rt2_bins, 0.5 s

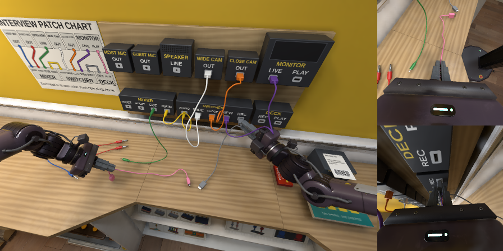R 562 -229 235, 89 46 0, 0 0 -100, 11. L 482 280 107, 6 -67 -74, -100 -9 0, 2. Base. Head -2 44. Camera 133 -3 658, 72 -3 -70, -4 -100 0

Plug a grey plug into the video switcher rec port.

0 132 127 128 128 128 128 255 128 128 128 128 128 128 255 128 128 128 128 128
